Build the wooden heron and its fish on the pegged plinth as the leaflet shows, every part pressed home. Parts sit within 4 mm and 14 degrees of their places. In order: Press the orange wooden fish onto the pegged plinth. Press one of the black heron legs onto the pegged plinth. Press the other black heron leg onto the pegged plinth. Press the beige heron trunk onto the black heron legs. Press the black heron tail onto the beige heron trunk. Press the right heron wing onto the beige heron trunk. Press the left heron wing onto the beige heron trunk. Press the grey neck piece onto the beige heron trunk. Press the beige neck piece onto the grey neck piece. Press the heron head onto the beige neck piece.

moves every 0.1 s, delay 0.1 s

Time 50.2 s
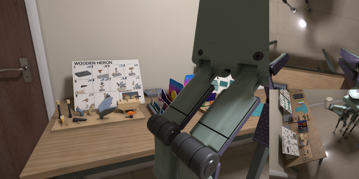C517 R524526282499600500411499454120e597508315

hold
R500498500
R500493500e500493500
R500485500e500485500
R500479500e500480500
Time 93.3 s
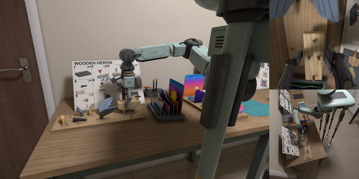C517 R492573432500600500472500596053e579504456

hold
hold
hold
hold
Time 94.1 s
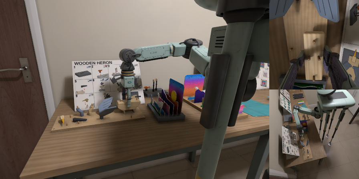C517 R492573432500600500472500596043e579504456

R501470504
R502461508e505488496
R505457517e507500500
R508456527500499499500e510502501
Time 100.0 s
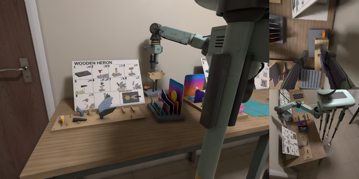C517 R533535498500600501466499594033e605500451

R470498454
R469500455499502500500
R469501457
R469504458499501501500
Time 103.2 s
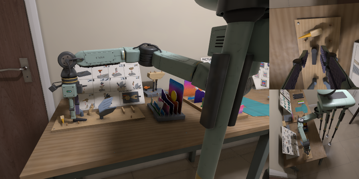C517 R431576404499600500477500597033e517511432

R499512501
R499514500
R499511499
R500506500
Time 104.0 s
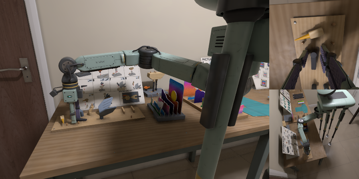C517 R430582404499600499477500597033e517514432

R500500500
hold
hold
hold
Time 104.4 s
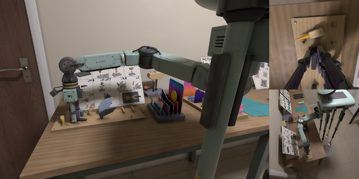C517 R430581404499600499477501597015e517514432

hold
hold
hold
hold
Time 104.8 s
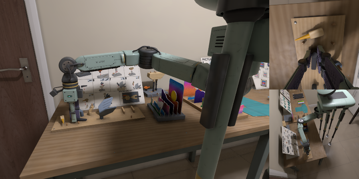C517 R430581404499600499477501597015e517514432

R501493501
R504486502
R513480506
R523479510
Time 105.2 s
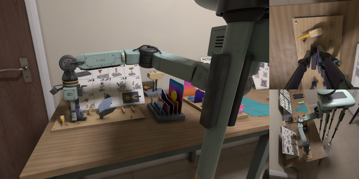C517 R432577405499600499477501597015e520511434

R531478516500499499500
R536477520
R538478525500499499500
R539479528500499499500
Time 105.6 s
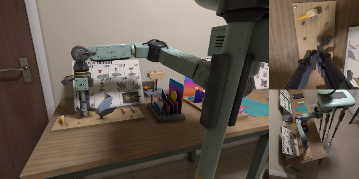C517 R446567412498600499476500597015e535504443

R537480530500498499500
R537481532500498499500
R539482533500498499500
R539484532
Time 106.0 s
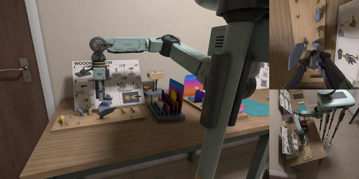C517 R463559424499600500474500597015e553499450

R538486533500498499500
R537488535500498499500
R538487536500498499500
R538486536
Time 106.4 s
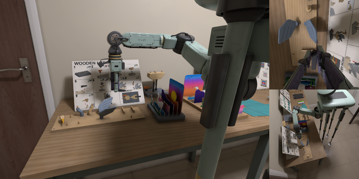C517 R480553439499600500472500596015e572497453

R536487536500499499500
R534489537500498499500
R535491539500498499500
R535492538
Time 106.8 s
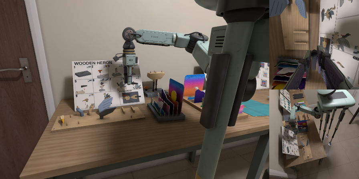C517 R496547454499600499469500595015e588498453

R536491539501499499500
R535491539501498500500
R535491539500498500500
R534492539
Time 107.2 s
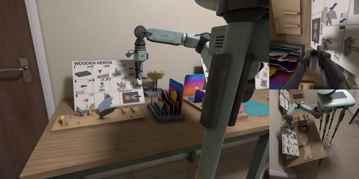C517 R513543471499600500467500594014e601499451

R533492539500499499500
R533492539501499499500
R533493539
R533493540
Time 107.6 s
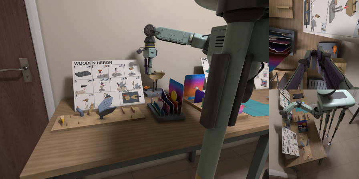C517 R528540488500600500465500594014e608500450

R532494539
R533494539
R531494538
R526495535
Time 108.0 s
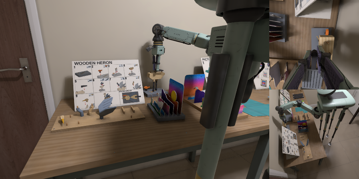C517 R543537504500600499465500594014e610501449

R519498527
R514500519
R508504510
R503507504
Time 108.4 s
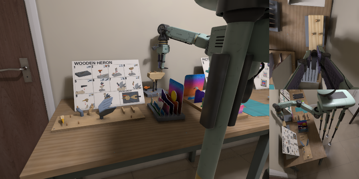C517 R551536515500600500465500594014e608501450

R500506501
hold
hold
hold
R500501500500498500500
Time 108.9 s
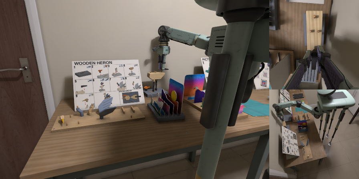C517 R552538515500600500465500594014e609502450

R500503500500496500500
R499506500
R499508500
hold
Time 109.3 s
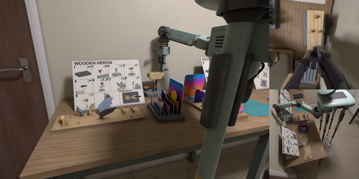C517 R551540515500600500462500593014e609503450

R500502500
hold
hold
R500505500
R500510500
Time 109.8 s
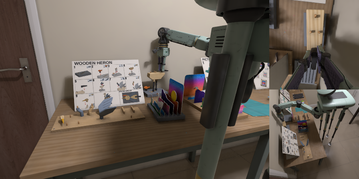C517 R551541515500600500462500593014e610504450

R500508500
hold
R499502501
R499499501
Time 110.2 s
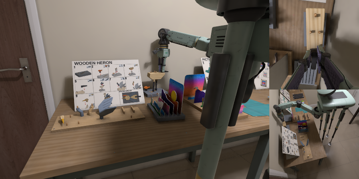C517 R552542515500600500462500593014e610504450

hold
R499499500
hold
hold
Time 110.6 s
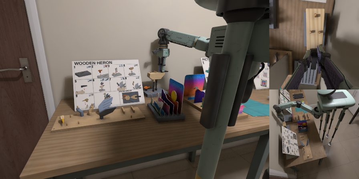C517 R551542515500600500462500593015e610504450

R500500500500500501516
R500501500
hold
R500501500
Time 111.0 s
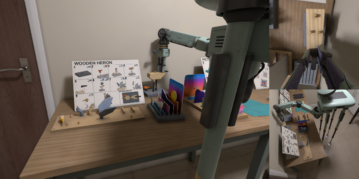C517 R551542515500600500462500592027e610504450

hold
hold
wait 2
R499493500
R498485498500500500533
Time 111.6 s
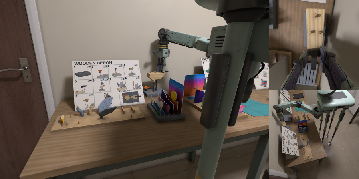C517 R551542515500600500462500593031e610504450

R494483490501501500500
R488485482501503500500
R479490472502508501500
R472496464503513503500
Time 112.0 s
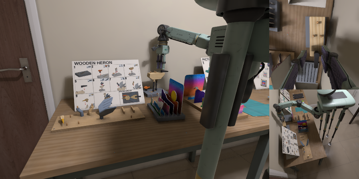C517 R547536510499600501465499594048e610500449

R468501460505519505500
R467504460505525506500
R465506460505528508500e505496496
R463508460505529509500e502498498
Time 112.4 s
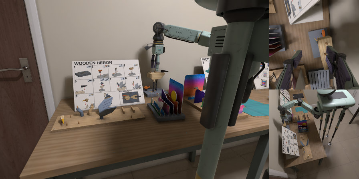C517 R533536493494599511497489599064e614497446

R465509461505529510500e498506503
R465509460505530512500e495505504
R465511461504529513500e491501504
R465512462503529514500e485507509
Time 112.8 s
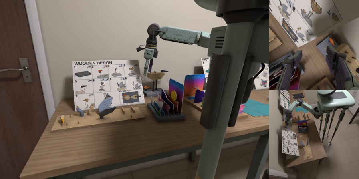C517 R517540476487596524542484589064e612498447

R465513462502528515500e480508510
R465514463502528515500e476499506
R466515462501527515500e470503508
R466514461501527517500e463510512
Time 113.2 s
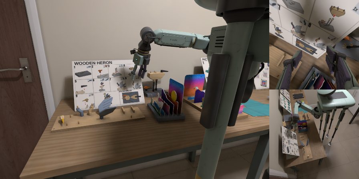C517 R501546460479591536577493563064e601499451

R467513462500526518500e460506509
R467513461500526518500e456499504
R467513459500524518500e450497501
R468513460499521517500
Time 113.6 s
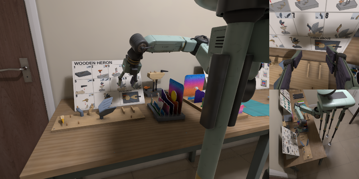C517 R486552443472584547595515529064e581500454

R471512462499516514500
R473512465499511510500
R477513473499506506500
R483513484499503502500
